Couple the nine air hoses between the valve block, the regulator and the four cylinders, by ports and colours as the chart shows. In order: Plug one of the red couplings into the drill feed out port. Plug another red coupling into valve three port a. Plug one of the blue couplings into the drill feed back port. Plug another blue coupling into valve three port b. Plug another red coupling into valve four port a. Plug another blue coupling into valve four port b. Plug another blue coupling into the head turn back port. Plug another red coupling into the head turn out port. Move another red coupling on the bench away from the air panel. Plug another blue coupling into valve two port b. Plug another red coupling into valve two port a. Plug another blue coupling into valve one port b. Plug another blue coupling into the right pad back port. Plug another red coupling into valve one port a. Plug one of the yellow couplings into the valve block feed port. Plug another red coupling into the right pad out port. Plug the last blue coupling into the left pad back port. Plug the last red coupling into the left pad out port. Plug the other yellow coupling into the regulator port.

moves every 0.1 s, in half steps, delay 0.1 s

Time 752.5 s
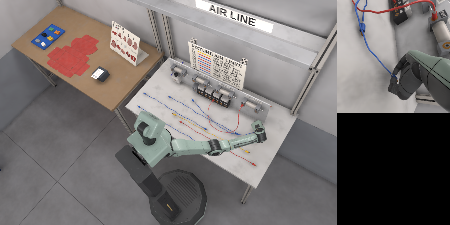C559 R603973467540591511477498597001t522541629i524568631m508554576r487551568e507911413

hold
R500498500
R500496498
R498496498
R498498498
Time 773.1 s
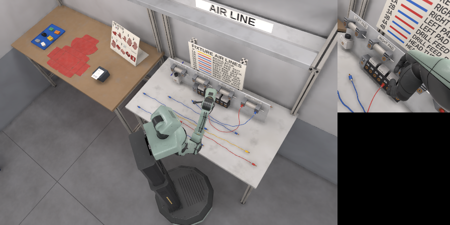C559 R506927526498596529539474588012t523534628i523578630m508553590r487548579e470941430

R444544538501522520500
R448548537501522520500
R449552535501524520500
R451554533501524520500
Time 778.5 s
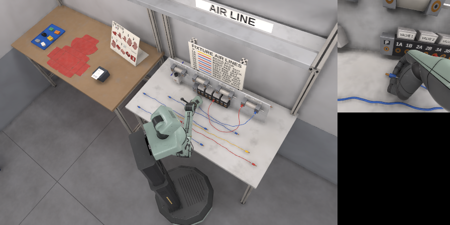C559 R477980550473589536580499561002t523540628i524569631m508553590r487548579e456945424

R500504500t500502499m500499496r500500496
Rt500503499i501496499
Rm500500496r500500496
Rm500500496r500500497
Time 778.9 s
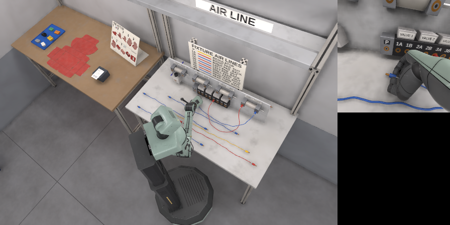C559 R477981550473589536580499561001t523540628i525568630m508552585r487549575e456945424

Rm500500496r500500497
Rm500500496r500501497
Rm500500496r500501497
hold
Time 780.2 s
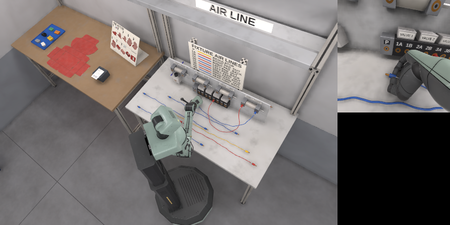C559 R477981550473589536580499561002t523540628i525568630m508553578r487550569e456945424

R500488500t501510496m500500499r500501499
R500484500t501505498i501495498m500501498
R500484500t501504499i501496499r500501498
R500484500i501496498
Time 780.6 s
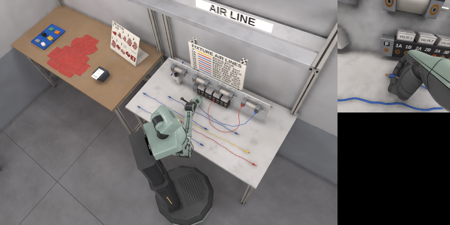C559 R477978549474589536580499561001t522541628i525567630m508554576r487551568e456945424

R500484500
R500486500
R500492500
hold
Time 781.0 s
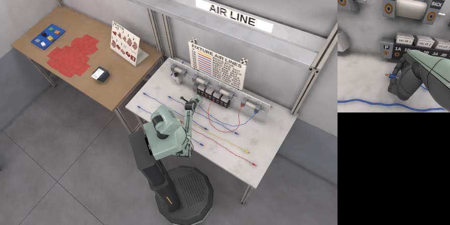C559 R477975550474589536580499561001t522541628i525567630m508554576r487552568e456944425

hold
R502492498500504502500
R503484493501510504500
R502474489499514506500
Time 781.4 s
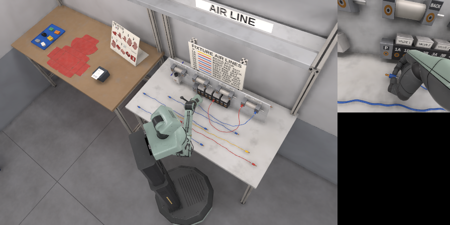C559 R477973549473589537581500559001t522541628i525567630m508554576r487552568e456945425

R504468487499520506500
R507462485499524508500t502505498
R511462480500526512500t502507497i501494497
R514468475500528512500t502508496i501493496
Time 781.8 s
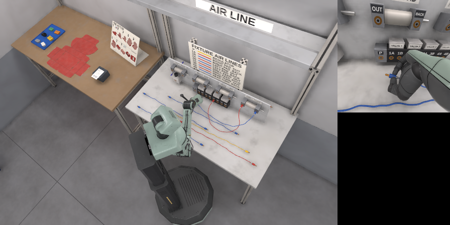C559 R478966546474587541589505545001t523541628i525567630m508554576r487552568e456944425

R518474473500530510500t501509496i501492496
R521476470500530510500t501510495i501491495
R525476467498528513500t502511495i502490495
R528478465498528513500
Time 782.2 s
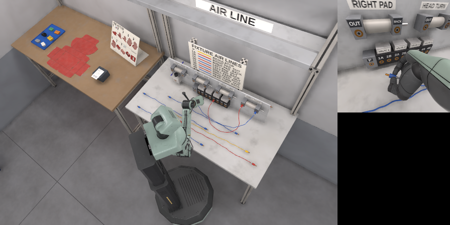C559 R482960540477585548596513524001t522541628i525567630m508554576r487552568e456945424

R532480464500528512500t502512495i502489495
R534484464500528510500
R534486464498528511500
R532490464498530513500
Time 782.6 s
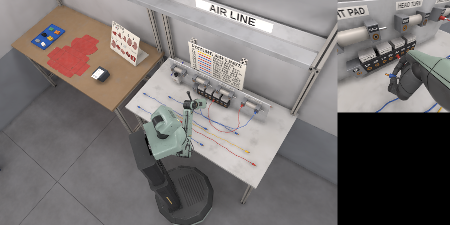C559 R489956532480583553598522503000t523541628i525567631m508554576r487552568e457945424

R533492468500530512500
R534498472500528510500
R534504474498528511500t502510495i502491495
R537514477498528511500t502509496i502492496
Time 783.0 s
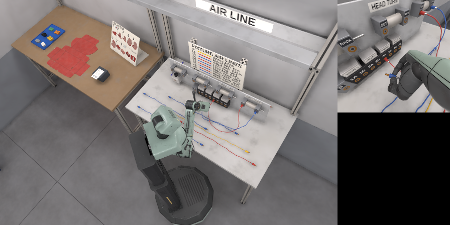C559 R497954525485581557593531481000t523541628i525567631m508554576r487552568e458945424

R541522481500528510500t501508497i501493497
R544528484500530512500t501505498i501495498m500500499r500500499
R545532488500530512500
R544534495500528510500t501506497
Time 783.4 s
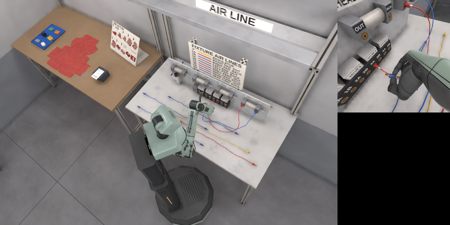C559 R506959522491580560583539461001t523541629i525567631m508554575r487552567e461944425

R540534499500528510500i500495497
R536528508500528510500t501507497i500494497
R529520517500526510500t501508496i501493496m500500501
R527514526499518506500t502509496i502492496
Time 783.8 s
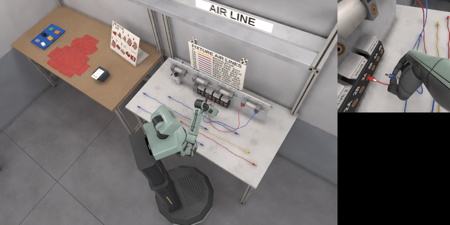C559 R515966523497579561570546445001t523541628i524567631m508554575r487552567e464942429

R526508532t502510495i502491495
R521502527t502512495i502489494
R513500518t501512494
R508500509t501510495i501491495
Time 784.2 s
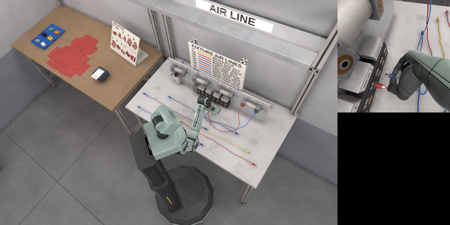C559 R521968529499579561566547441000t523541628i525567631m508554576r487552567e467940435

Rt501506497i501494497m500500499
Rt501505498i501495498
hold
Ri500495497
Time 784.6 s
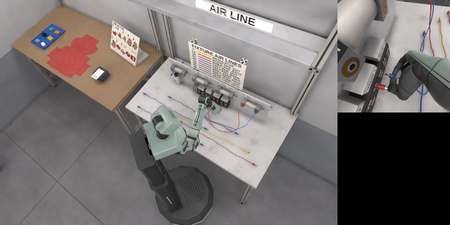C559 R521968529499579561566547441001t523541629i525567631m508554575r487552567e467940436

hold
hold
hold
Rt501507497i501494497
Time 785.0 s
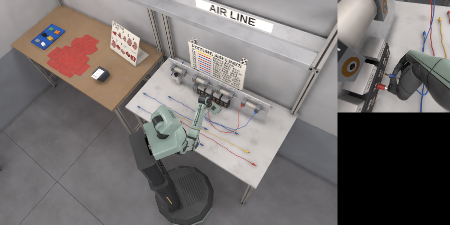C559 R521968529499579561566547441001t523541629i524567631m508554575r487552567e467940436

R501500504500498500500
R501500506502496500500
R503502506502494500500
R505502505
R505500505
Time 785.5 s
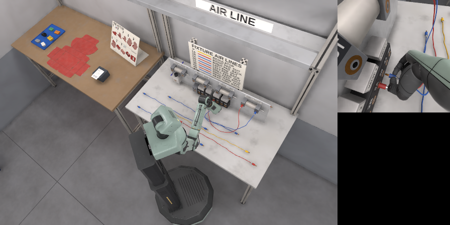C559 R522968531497579562568547443001t523541629i524567631m508554575r487552567e468939436

R505498505
hold
hold
R500500502
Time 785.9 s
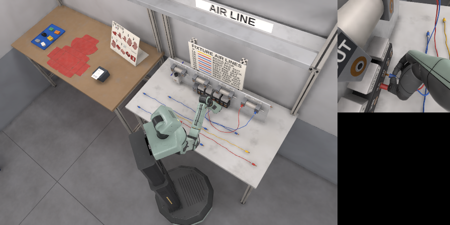C559 R522968531497579562568547443001t523541629i524567631m508554575r487552567e468939437

R502500502
R502500502
R502500502
hold
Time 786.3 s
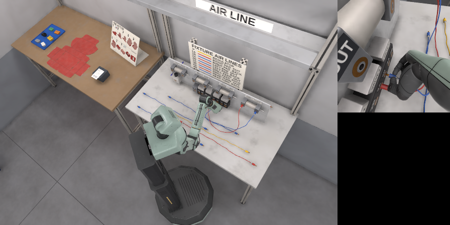C559 R523968532497579562568547443001t523541629i524567631m508554575r487552567e468939437

R502500502
R502500502
R502500502
R500500502
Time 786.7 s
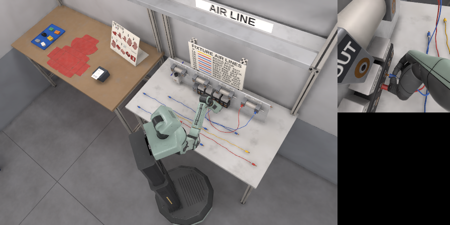C559 R523968532497579562568547443001t523541629i525567631m508554575r487552567e469939437

R501500504
R503500504
Rt501508496i502493496m500500501
R503498504t501509496i502492496r500500501
